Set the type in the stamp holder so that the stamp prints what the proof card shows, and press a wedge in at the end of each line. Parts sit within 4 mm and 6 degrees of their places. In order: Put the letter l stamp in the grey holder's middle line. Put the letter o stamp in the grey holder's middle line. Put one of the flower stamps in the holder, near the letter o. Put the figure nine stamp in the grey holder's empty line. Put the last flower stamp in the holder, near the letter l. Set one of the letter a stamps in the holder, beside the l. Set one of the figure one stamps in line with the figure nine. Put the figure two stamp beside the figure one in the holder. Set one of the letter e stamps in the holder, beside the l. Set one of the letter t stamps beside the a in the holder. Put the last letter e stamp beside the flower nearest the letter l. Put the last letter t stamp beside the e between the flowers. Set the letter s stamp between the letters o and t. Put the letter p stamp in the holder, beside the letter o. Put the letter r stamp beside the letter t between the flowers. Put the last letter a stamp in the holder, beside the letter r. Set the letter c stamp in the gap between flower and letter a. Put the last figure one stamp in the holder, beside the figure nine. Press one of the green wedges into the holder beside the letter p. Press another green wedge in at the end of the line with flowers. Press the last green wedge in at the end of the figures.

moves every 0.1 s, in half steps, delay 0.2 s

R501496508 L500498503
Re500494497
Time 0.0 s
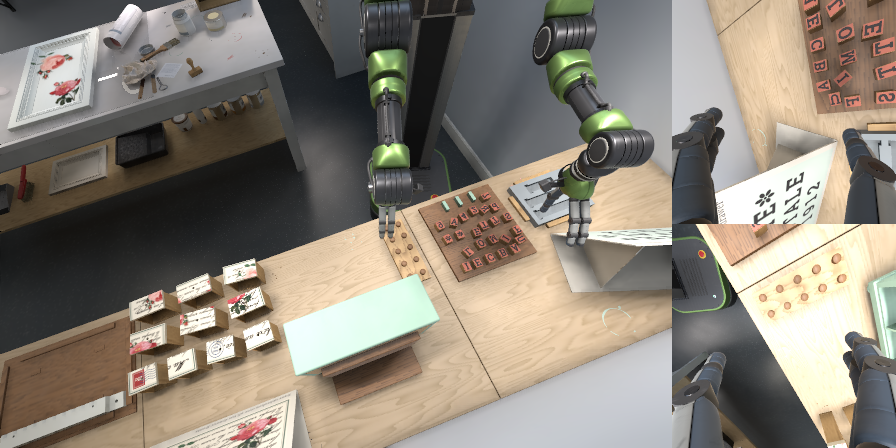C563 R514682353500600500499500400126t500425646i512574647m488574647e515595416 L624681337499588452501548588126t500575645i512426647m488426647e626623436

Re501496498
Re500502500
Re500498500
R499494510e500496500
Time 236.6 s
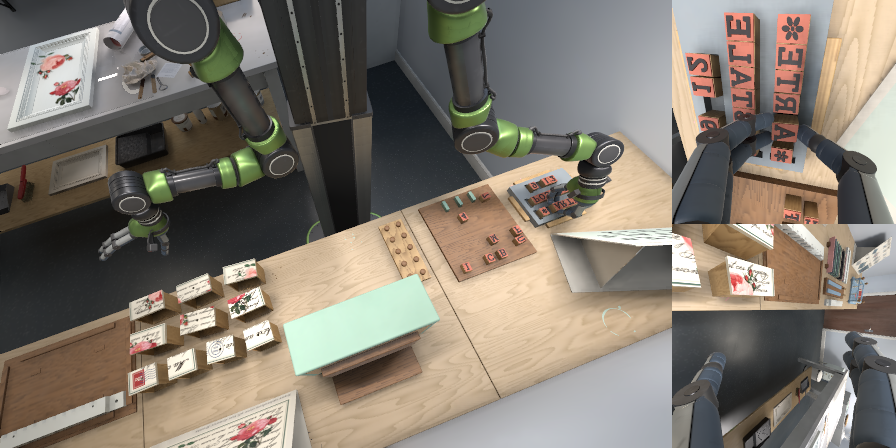C563 R342676324433565463443424469126t500425646i512574647m488574647e442646380 L655721373496599515532516407023t500522645i512481646m488481647e569642387

L498502499498500499500
L499504502494500498500
L497504503490500497500
L499506504488500495500
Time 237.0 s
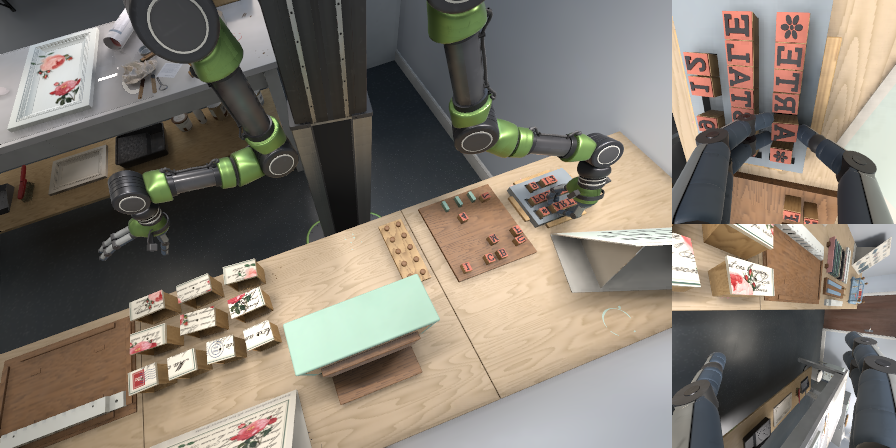C563 R341676324433565463443424469126t500425646i512574647m488574647e442646380 L655721373496599515532515407023t500521645i512480646m488481647e569642387

L499506504487500494500
L499504504488500495500
L500502506490500497500
L502502504
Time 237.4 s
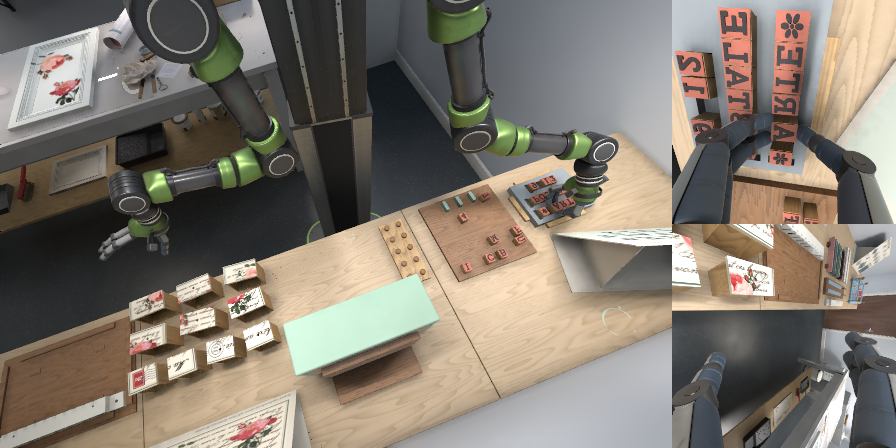C563 R341676324433565463443424469126t500425646i512574647m488574647e442646380 L655723373498600509533509406023t500521645i512480646m488480647e567643388

L505500504
L505500504
L505500504
L506500502
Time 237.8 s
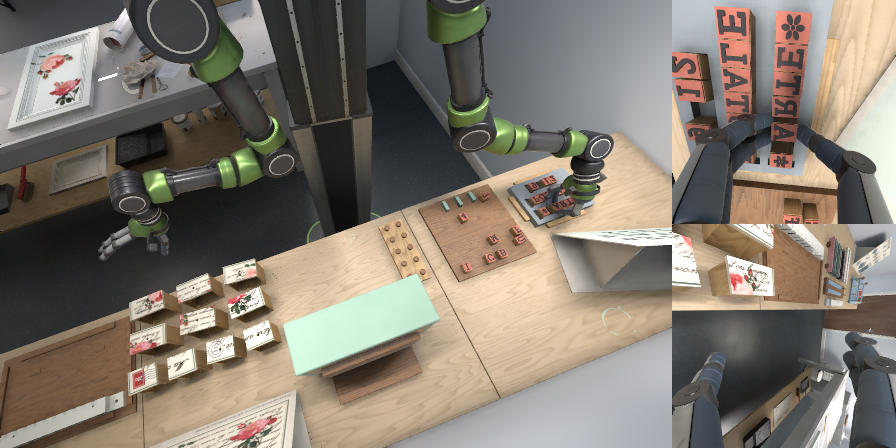C563 R341676324433565463443424469126t500425646i512574647m488574647e442646380 L656723374499600505533505406023t500521645i512480646m488480647e568643389

L506498502
L506498502
L506498502
hold
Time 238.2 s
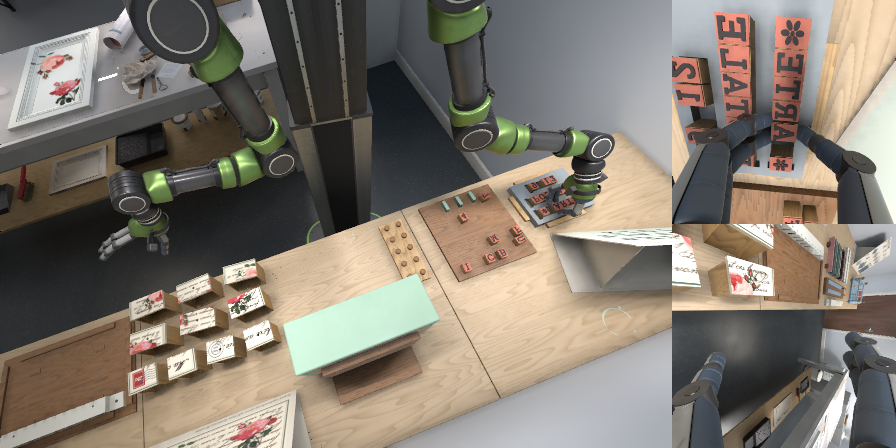C563 R341676324433565463443424469126t500425646i512574647m488574647e442646380 L657723374499600505533505406023t500521645i512480646m488480647e569642389

Lt500494498m500508497
hold
hold
Lt500495499i500506498m500506498
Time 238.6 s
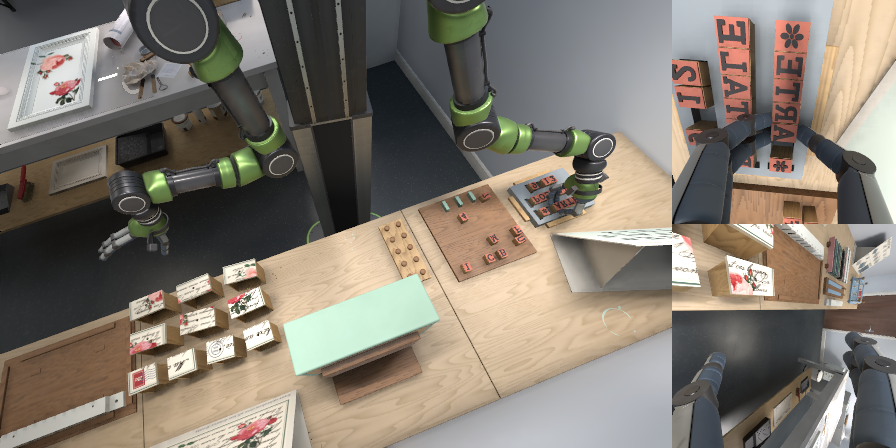C563 R341676324433565463443424469126t500425646i512574647m488574647e442646380 L657723374499600505533505406023t500521645i512480646m488481646e570642389

Lt500498499i500502499m500503499
Lt500501500i500499500m500499500
Lt500502500i500498500m500498500
Li500498500m500498500
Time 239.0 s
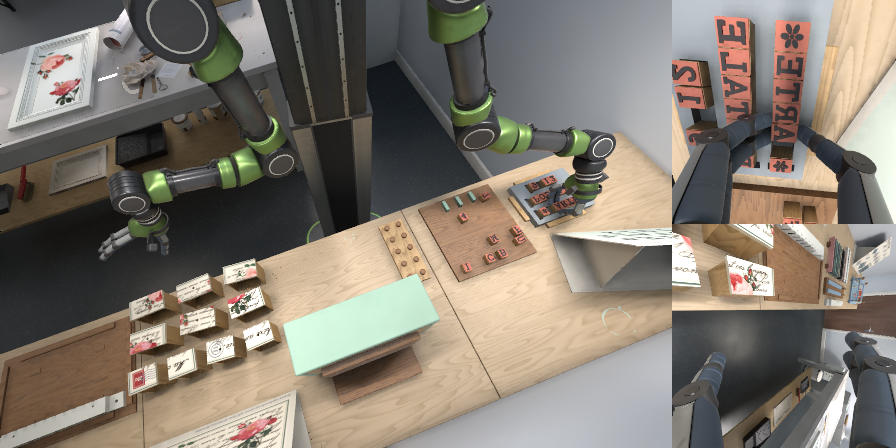C563 R341676324433565463443424469126t500425646i512574647m488574647e442646380 L657723374499600505533505406025t500522645i512480646m488480646e570642389

hold
hold
Lt500499500
L497496500i500499500m500499500
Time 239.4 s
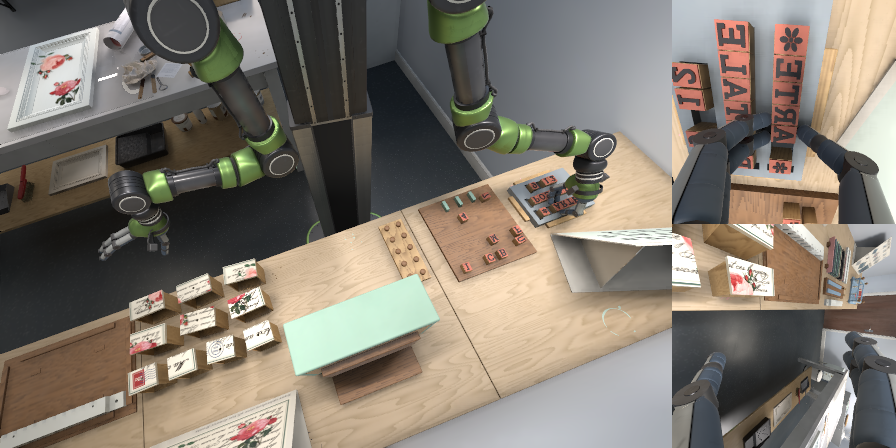C563 R342676324433565463443424469126t500425646i512574647m488574647e442646380 L658723374499600505533505406028t500523645i512478646m488478647e570642389

L497488500
L499476502t500501500m500499500
L497462503i500499500m500499500
L493458499
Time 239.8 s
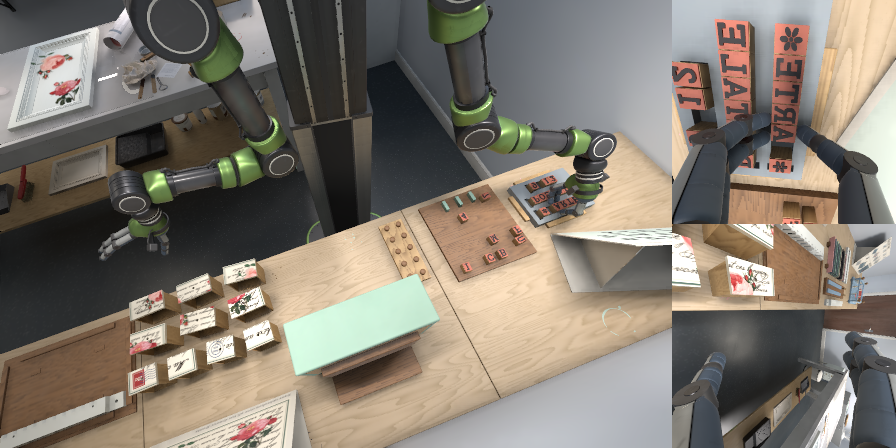C563 R342676324433565463443424469126t500425646i512574647m488574647e442646380 L657722374499600505533505406028t500522645i512477646m488477647e569642389

L479466490t500501501
L461478475
L435492456
L414496441500502500500
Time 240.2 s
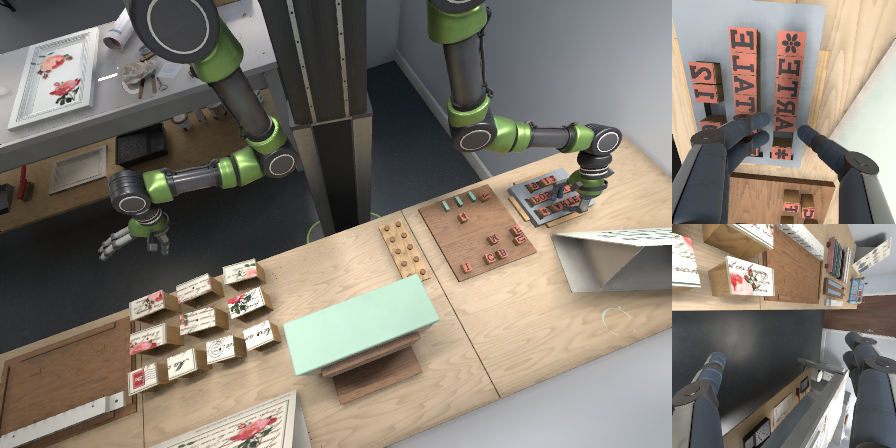C563 R342676324433564463443424469126t500425646i512574647m488574647e442646380 L655716373499600505533505406030t500524645i512477646m488477647e565643389

L393500431
L382500426
L376502424499502502500
L376502424
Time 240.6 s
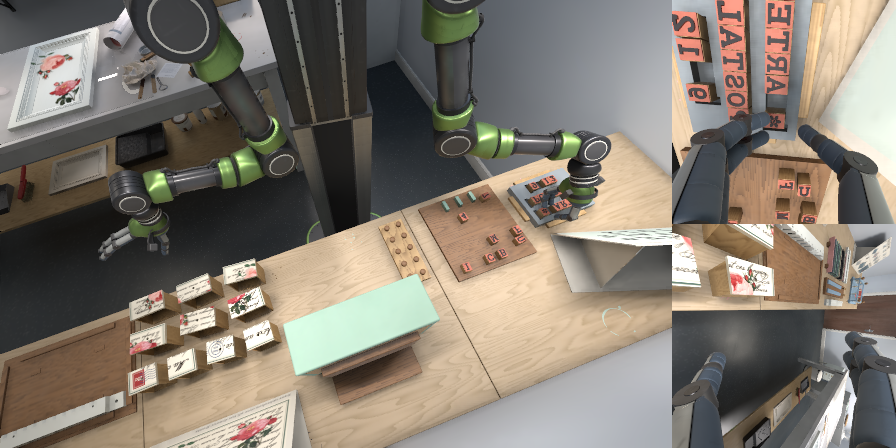C563 R342676324433565463443424469126t500425646i512574647m488574647e442646380 L643716364499600505532505405030t500524646i512477646m488477647e551647388

L377500425
L380498425497502500500
L380494422
L383494422
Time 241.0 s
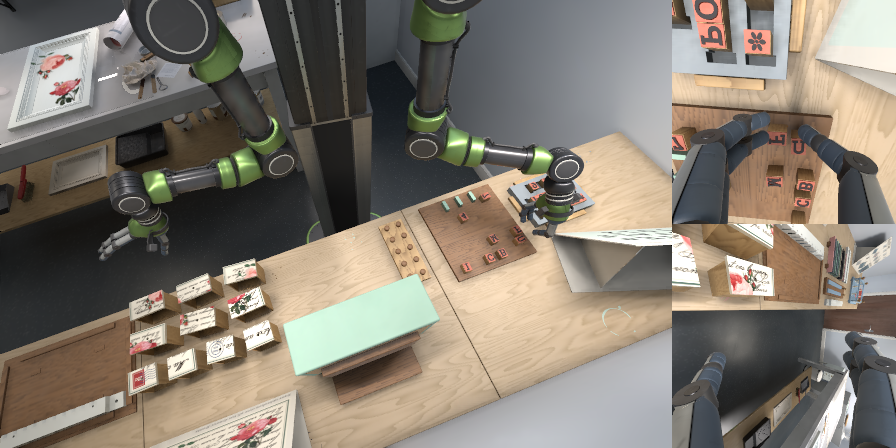C563 R341676324433565463443424469126t500425646i512574647m488574647e442646380 L623716351499600505531505405030t500524646i512477646m488477647e535648390

L389498424499502502500
L399504433
L417510446
L440510460497502500500
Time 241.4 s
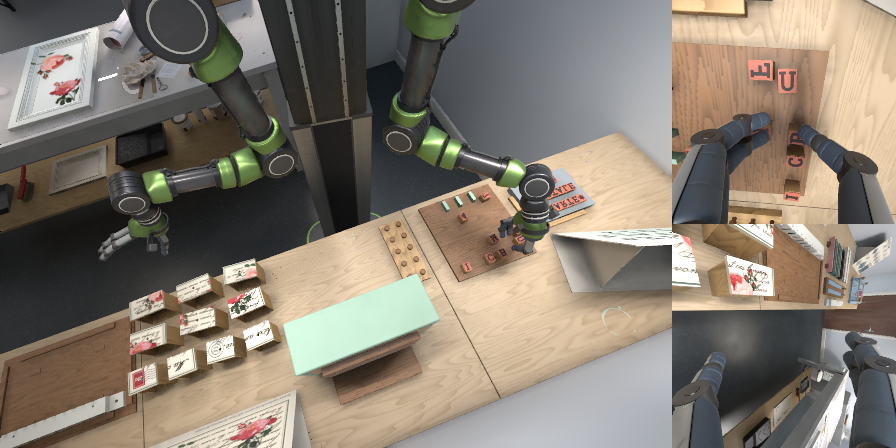C563 R341676324433565463443424469126t500425646i512574647m488574647e442646380 L603716337499600505530505405030t500524646i512477646m488477647e526647396

L464510475
L482506487
hold
hold
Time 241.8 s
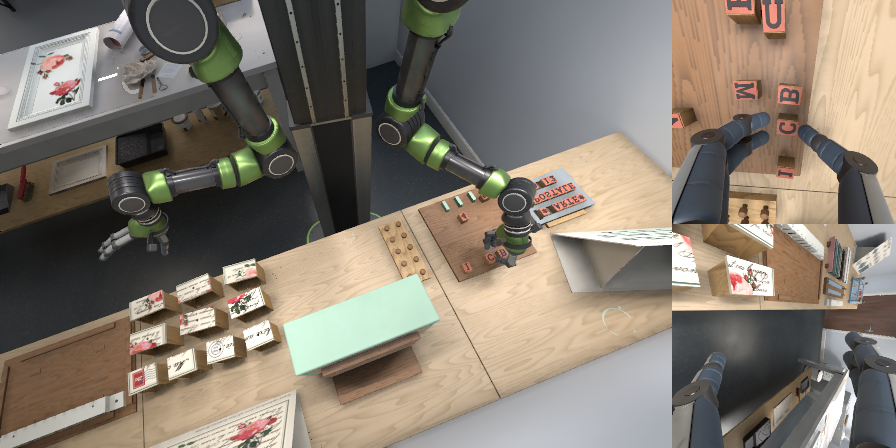C563 R341676324433565463443424469126t500425646i512574647m488574647e442646380 L596717332499600505530505405030t500524646i512477646m488477647e525646399

L500500500
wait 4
L502500501
hold
hold
L502508501500498500500
L500514500
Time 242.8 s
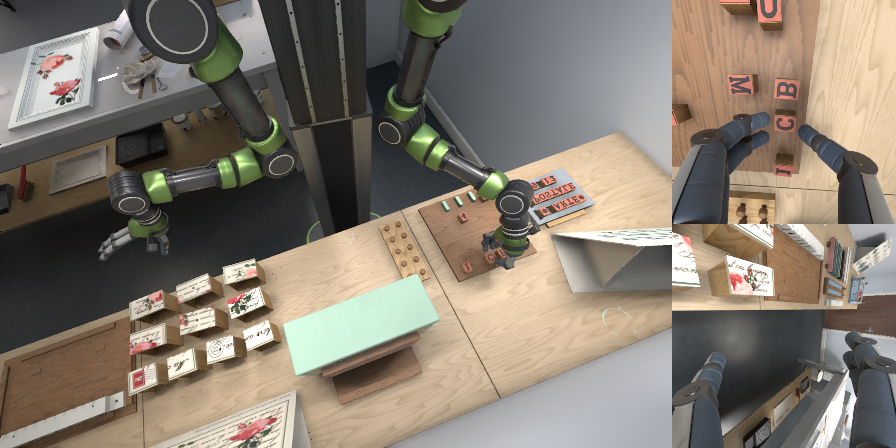C563 R341676324433565463443424469126t500425646i512574647m488574647e442646380 L595718331499600504529504405030t500524646i512477646m488477647e525646399

L499524502
L499526502
L499524502499500502500
L502518501
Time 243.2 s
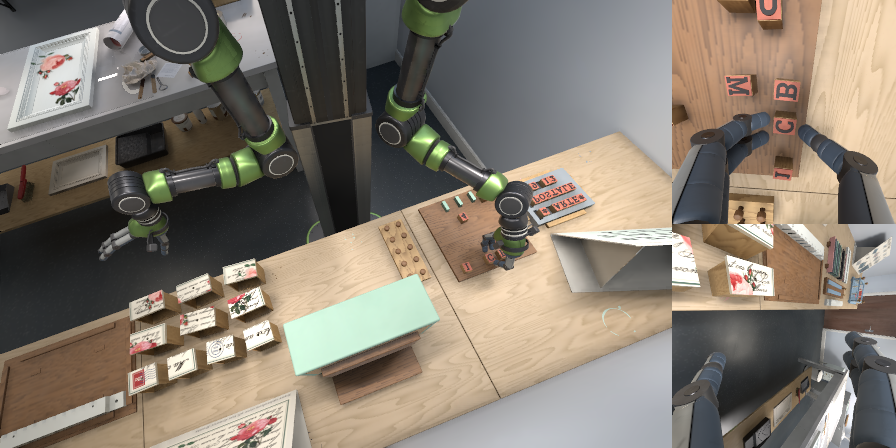C563 R341676324433565463443424469126t500425646i512574647m488574647e442646380 L595720331499600504530504405030t500524646i512477646m488477647e525646399

hold
L499506502
hold
L499500502
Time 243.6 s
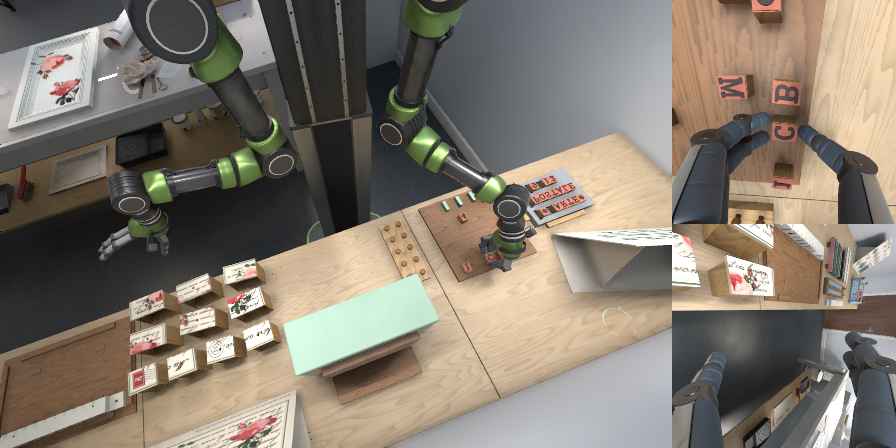C563 R341676324433565463443424469126t500425646i512574647m488574647e442646380 L595723331498600504530504405030t500524646i512477646m488477647e526647399

hold
Lt500494500i500504500m500505500
hold
Lt500494500i500504500m500505500
Lt500498499i500501500m500501500
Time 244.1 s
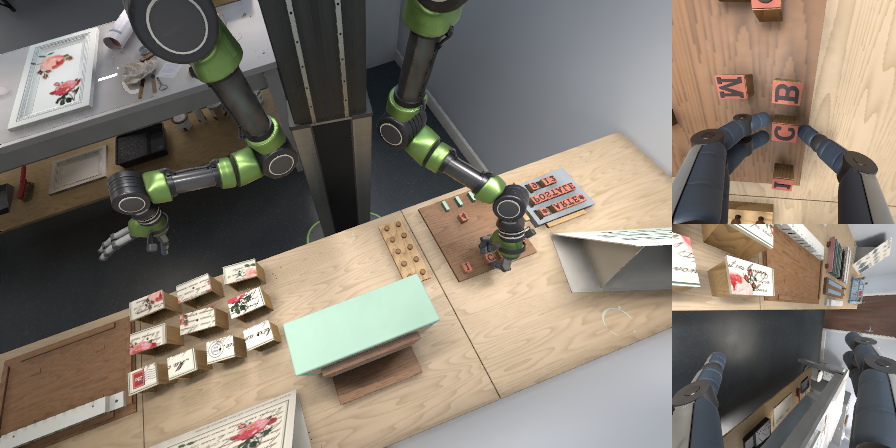C563 R341676324433565463443424469126t500425646i512574647m488574647e442646380 L595723331498600504530504405026t500522646i512478646m488478647e526647399

Lt500495498i500503499m500504499
Lt500492497i500506498m500506498
Lt500491497i500507498m500508498
Lt500491497m500508497
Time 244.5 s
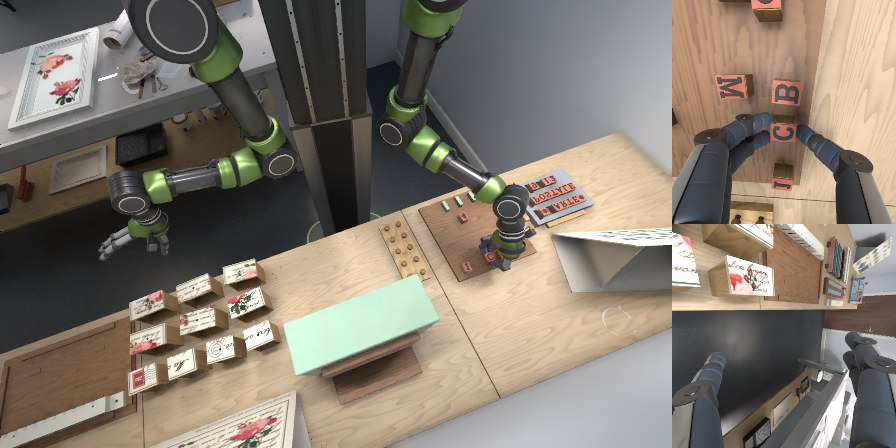C563 R341676324433565463443424469126t500425646i512574647m488574647e442646380 L595723331498600504530504405024t500520646i512479647m488479647e526647399

Li500507498
hold
hold
L502488501
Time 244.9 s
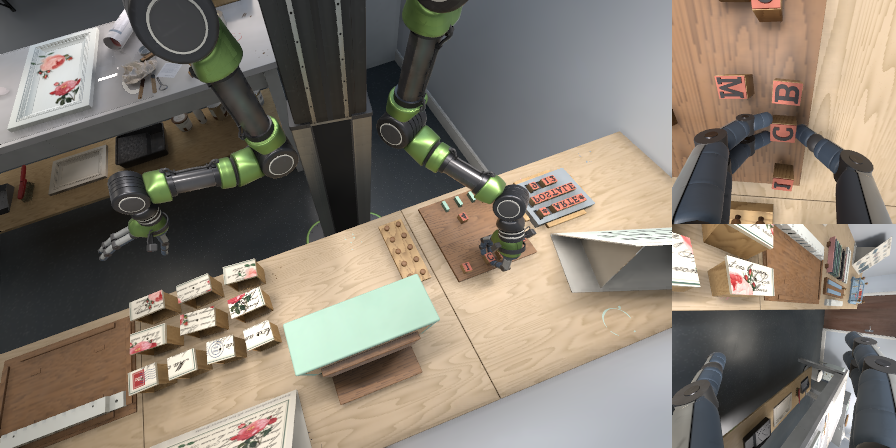C563 R341676324433565463443424469126t500425646i512574647m488574647e442646380 L595723331498600504530504405023t500520645i512479646m488480646e526647399

L502476501
L502462501
L499452502
L502452504
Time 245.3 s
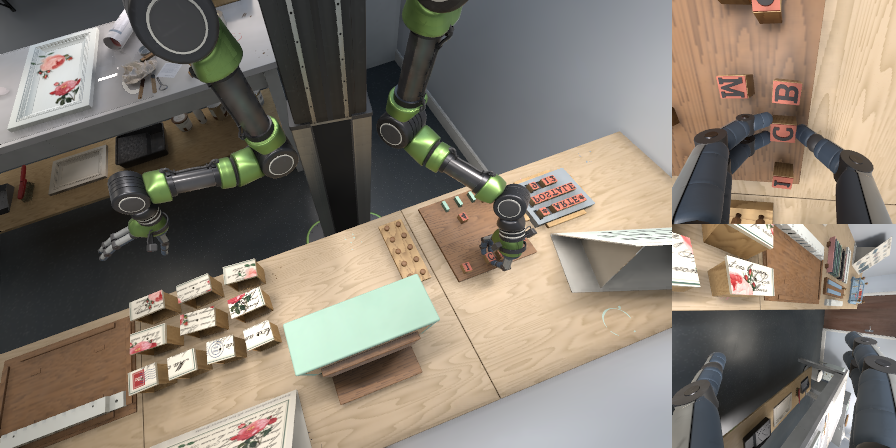C563 R341676324433565463443424469126t500425646i512574647m488574647e442646380 L595721331499600504530504405023t500520645i512479646m488480646e525646399

L508458509
L524472521
L545484533
L571494549
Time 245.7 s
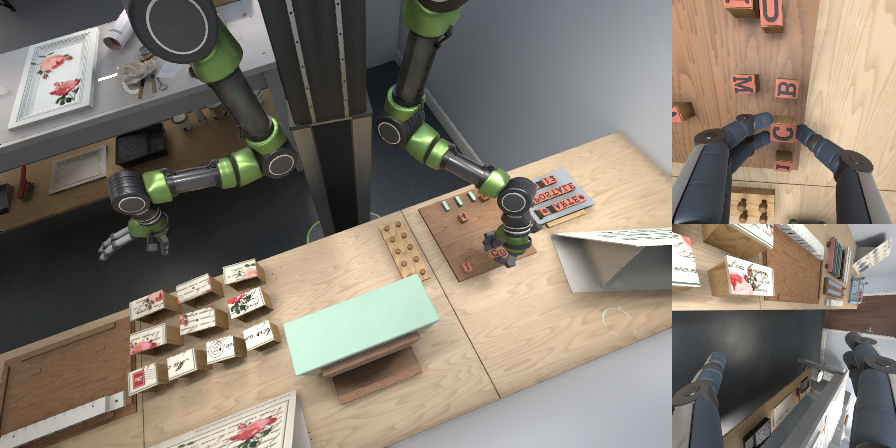C563 R341676324433565463443424469126t500425646i512574647m488574647e442646380 L596714332499600504530504405023t500520645i512479646m488480646e524646399

L590498563500498500500
L606498573
L613496580
L615496581
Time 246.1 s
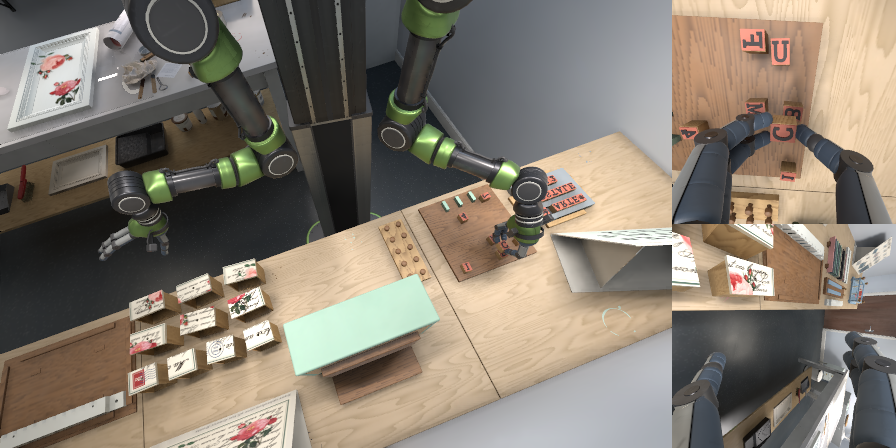C563 R341676324433565463443424469126t500425646i512574647m488574647e442646380 L607713340498600503531504405023t500520645i512479646m488480646e528647394

L615496581
L613498580503498500500
L612500581
L609500582
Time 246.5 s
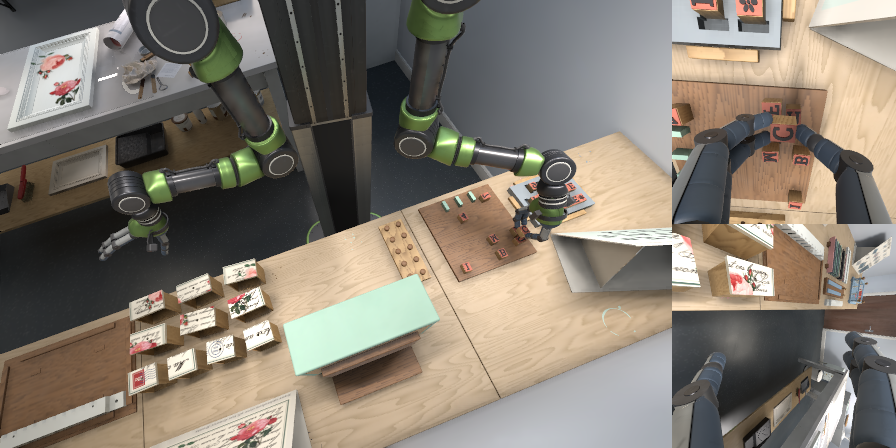C563 R341676324433565463443424469126t500425646i512574647m488574647e442646380 L625713352498600503531504405023t500520645i512479646m488480646e540648389

L605500581
L592502570
L577506557
L553510540
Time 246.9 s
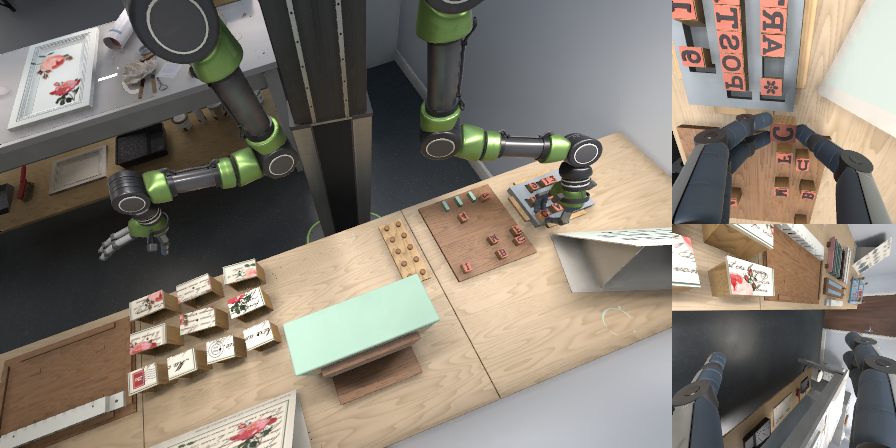C563 R341676324433565463443424469126t500425646i512574647m488574647e442646380 L642713365498600504532504405023t500520645i512479646m488480646e555646388

L533512526
L515512513
L506508505
L500504503
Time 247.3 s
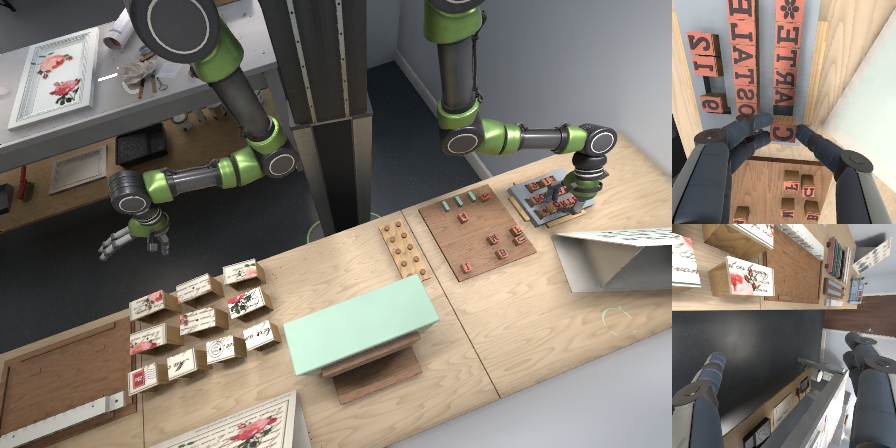C563 R342676324433565463443424469126t500425646i512574647m488574647e442646380 L651715371498600504532505405023t500520645i512479646m488480646e562644389

L499502502
hold
hold
hold
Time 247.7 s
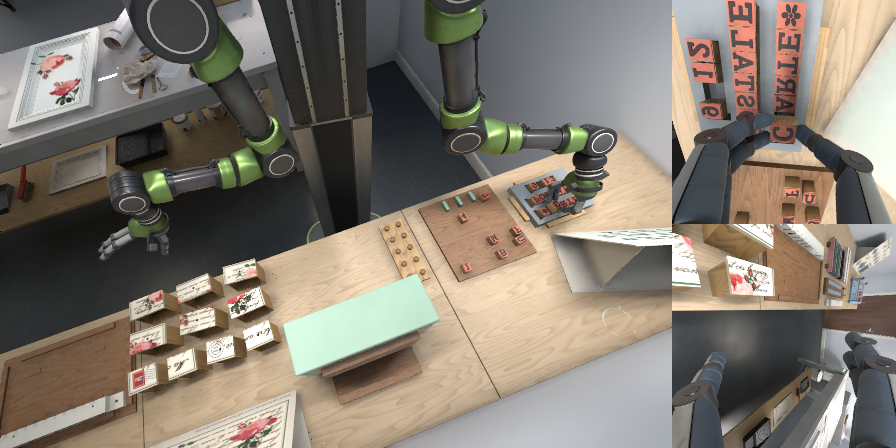C563 R341676324433565463443424469126t500425646i512574647m488574647e442646380 L652716372498600504532505405023t500520645i512479646m488480646e563644389

hold
hold
L497498500
hold
L497498500
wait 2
L499498502500500497500
L497502503502502494500
L497504503
L497506503504502495500
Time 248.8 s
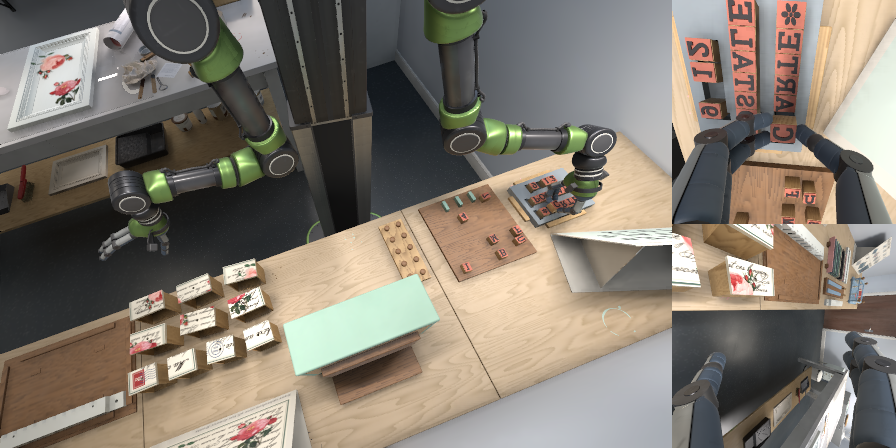C563 R342676324433565463443424469126t500425646i512574647m488574647e442646380 L652716372500600505532505405023t500520645i512479646m488480646e562644389

L499508502504500498500
L499510502506500500500
L500512500507500504500
L501512498510500503500
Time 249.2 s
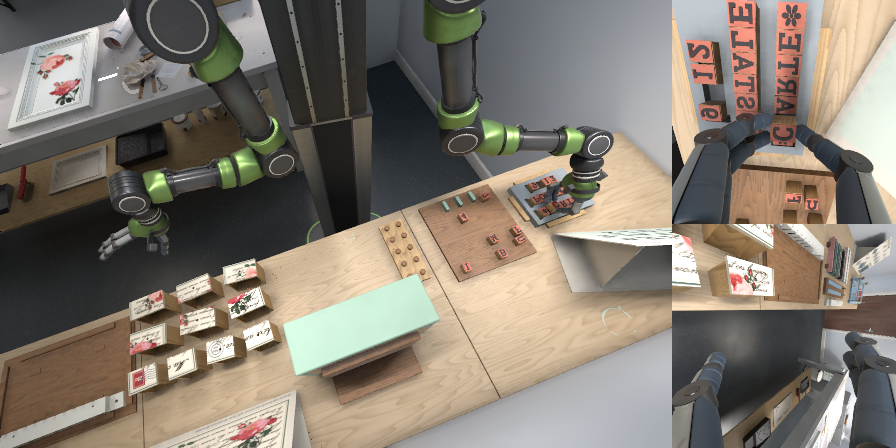C563 R341676324433565463443424469126t500425646i512574647m488574647e442646380 L651718372501600507531506405023t500520645i512479646m488480646e561645388

L503510497510500503500
L500508497512500505500
L501506498510500503500
L500504500
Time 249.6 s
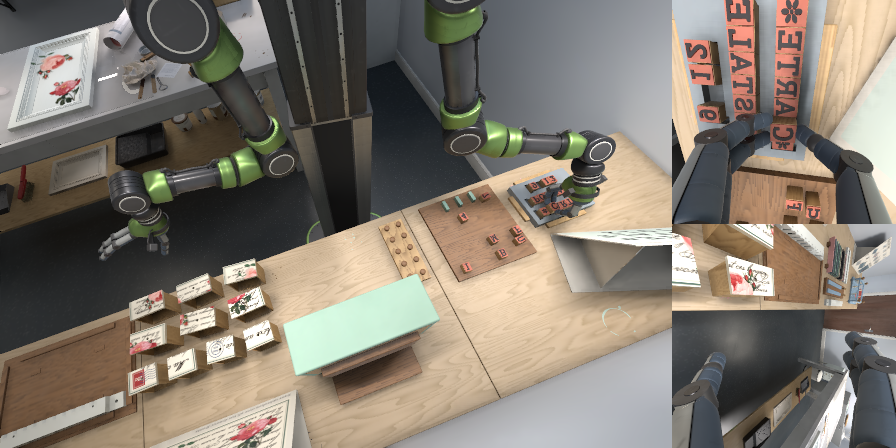C563 R342676324433565463443424469126t500425646i512574647m488574647e442646380 L652720371499599512531512406023t500520645i512479646m488480646e563644387

L500504500
hold
L498502499
hold
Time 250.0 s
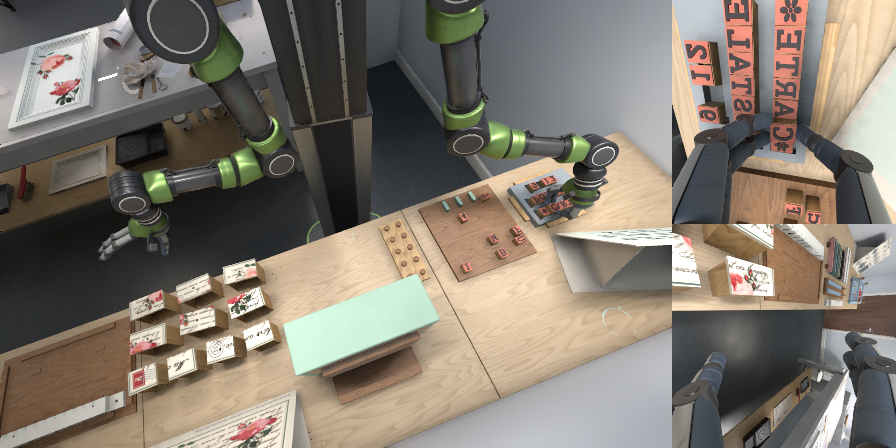C563 R341676324433565463443424469126t500425646i512574647m488574647e442646380 L652720371498599516531516406023t500520645i512479646m488480646e564644387

L498500499498500499500
L497502500494500498500
L497504503491500498500
L496506505488500495500t500493498m500507498
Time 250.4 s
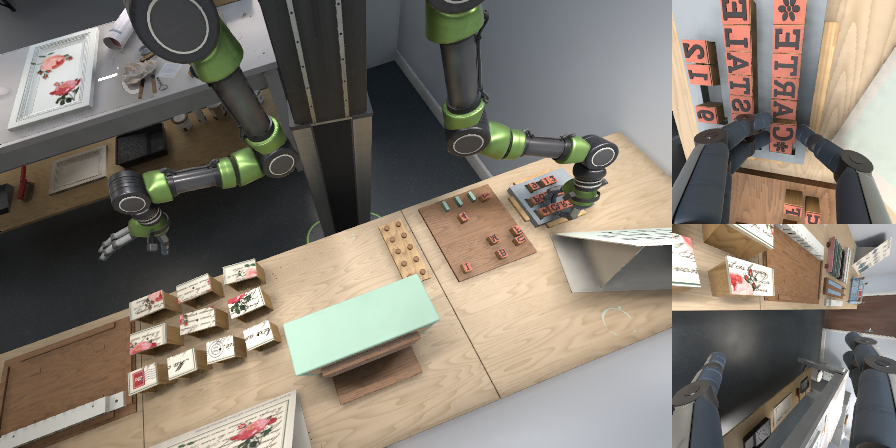C563 R341676324433565463443424469126t500425646i512574647m488574647e442646380 L652721371498599515531515406023t500520645i512479646m488480646e564644387

L498506506488500495500t500495499i500506499m500505499
L498504506487500494500
L500502506i500505498
L500502506t500494498
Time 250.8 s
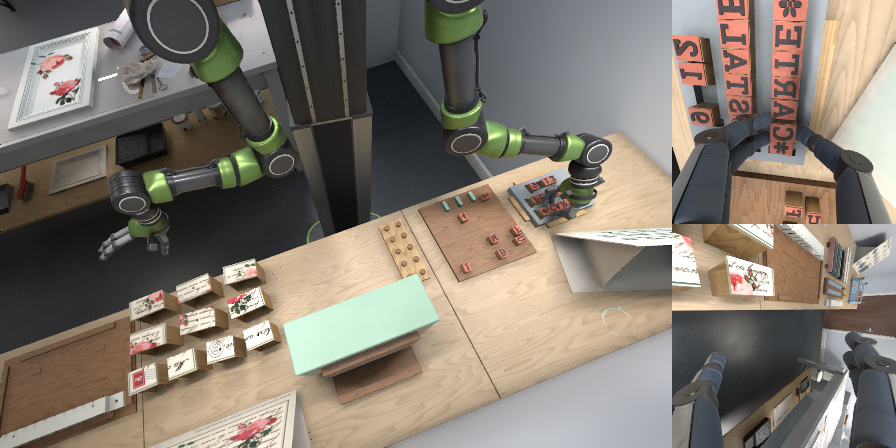C563 R341676324433565463443424469126t500425646i512574647m488574647e442646380 L652722372500600509531508405023t500520646i512480647m488480647e563644388

L503502505
L502502504497500500500
hold
hold
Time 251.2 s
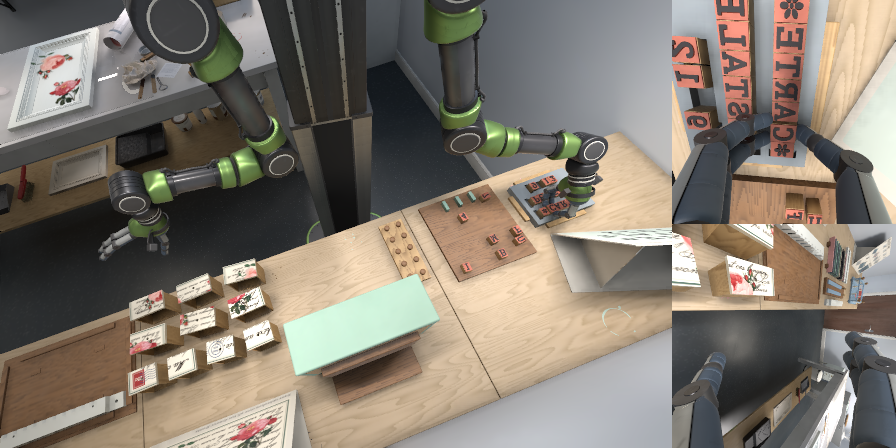C563 R341676324433565463443424469126t500425646i512574647m488574647e442646380 L652722372501600506531505405023t500520645i512480646m488480647e563644388

hold
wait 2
L502498501
hold
L502500501
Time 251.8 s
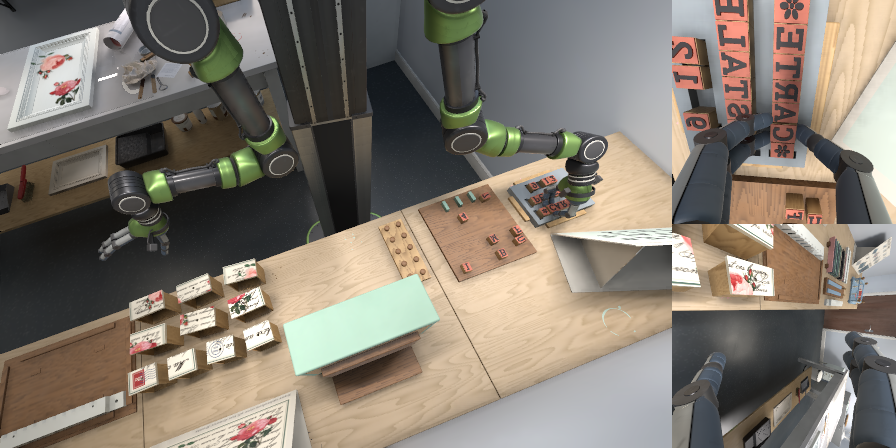C563 R341676324433565463443424469126t500425646i512574647m488574647e442646380 L652722372501600505531505405023t500520645i512480646m488480647e563644389

hold
Lt500493498i500506498m500507498
Lt500492498
Li500507498
Lt500494498i500505499m500506498
Lt500498500i500502500m500502500
Lt500501500i500499500m500499500
Lt500502500i500498500m500498500
Lt500503500i500498500m500498500
Li500498500
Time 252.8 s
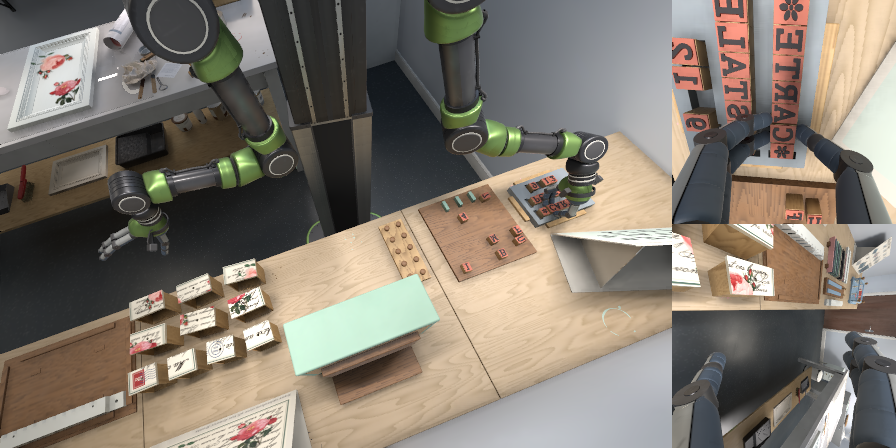C563 R341676324433565463443424469126t500425646i512574647m488574647e442646380 L652723372501600505531505405026t500521646i512478646m488478647e563644389

Lt500502500i500500499
Li500501500
Li500500501
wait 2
L499490502
L499480502
L499468502
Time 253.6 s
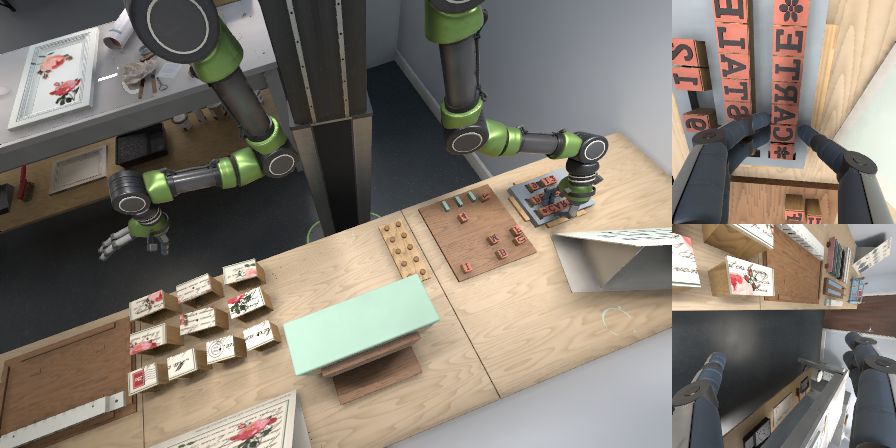C563 R341676324433565463443424469126t500425646i512574647m488574647e442646380 L653723372501600505531505405029t500524646i512477647m488477647e563644389

L494462500
L482468493
L466478482t500501500i500499500m500499500
L439488464
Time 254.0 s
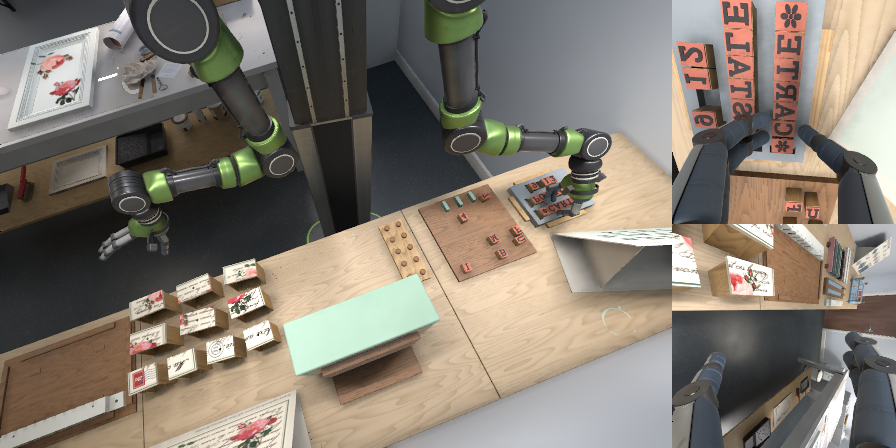C563 R342676324433565463443424469126t500425646i512574647m488574647e442646380 L652718372501600505531505405029t500524646i512477647m488477647e561645389

L416492447
L394496434
L380498428
L375498425499502502500
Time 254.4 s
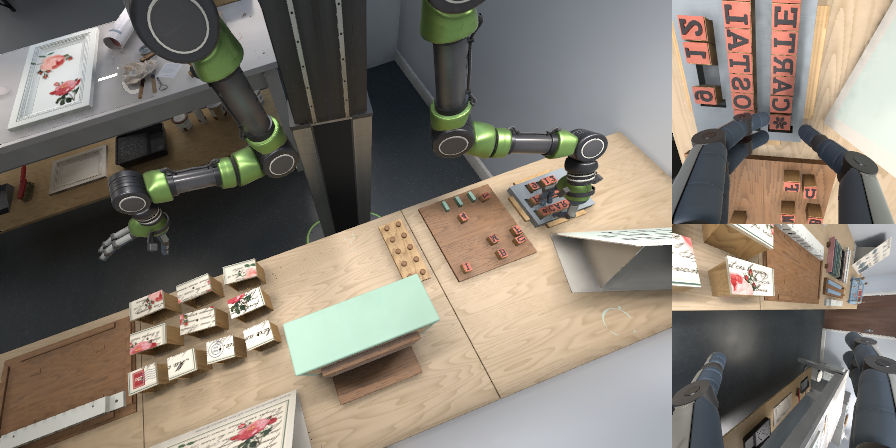C563 R342676324433565463443424469126t500425646i512574647m488574647e442646380 L641716365501600506531505405031t500525646i512476647m488476647e550647388

L373498424
L371498423
L370500424
L373500424497500503500
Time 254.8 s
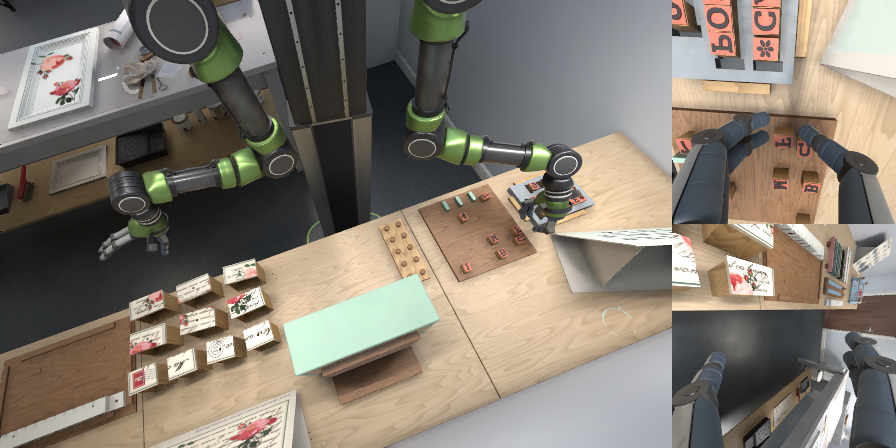C563 R341676324433565463443424469126t500425646i512574647m488574647e442646380 L623716354501600506530505405031t500525646i512476647m488476647e534648390

L375502425
L375500425
L373500427
L378502431499502502500
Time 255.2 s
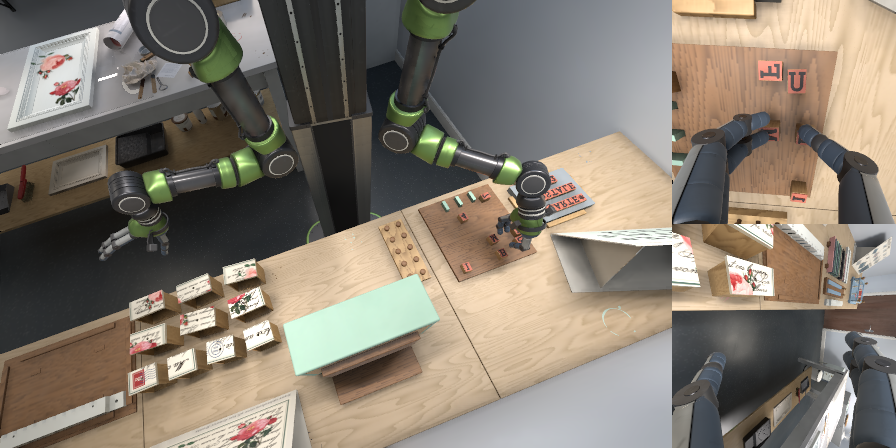C563 R341676324433565463443424469126t500425646i512574647m488574647e442646380 L601716340500600505530505405031t500525646i512476647m488476647e523646398

L387508436
L407510445497502503500
L428510458
L455508473
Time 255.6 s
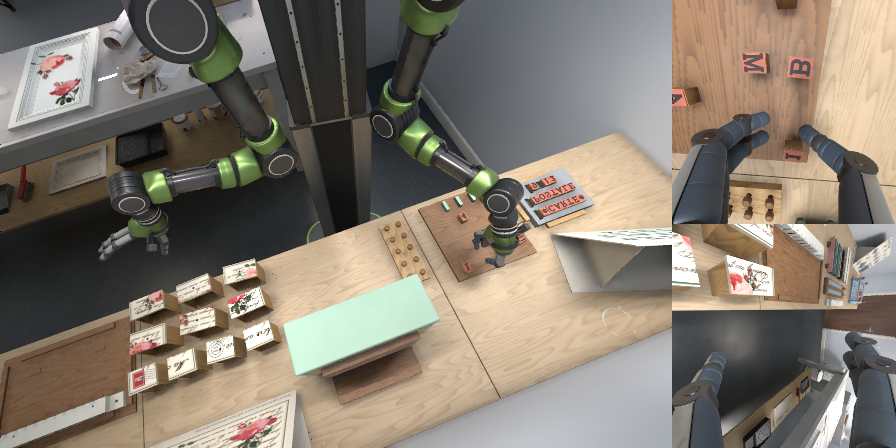C563 R341676324433565463443424469126t500425646i512574647m488574647e442646380 L582717329500600506529505405031t500525646i512476647m488476647e522645407

L475506484
hold
hold
hold
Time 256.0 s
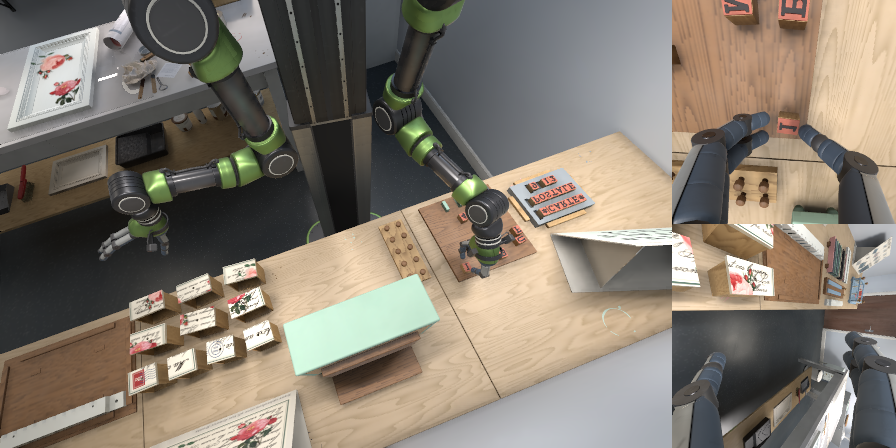C563 R341676324433565463443424469126t500425646i512574647m488574647e442646380 L577718325499600505529505404031t500525646i512476647m488476647e524645409

hold
L499506502
L497514500497502500500
L497520500
L497524500
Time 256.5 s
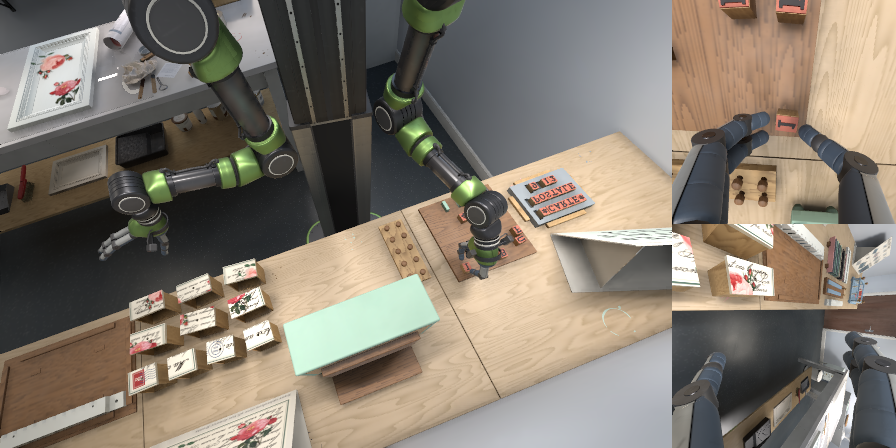C563 R341676324433565463443424469126t500425646i512574647m488574647e442646380 L576719325499600504529504404031t500525646i512476647m488476647e524645409

L499522502
L499518502
L500512500
hold
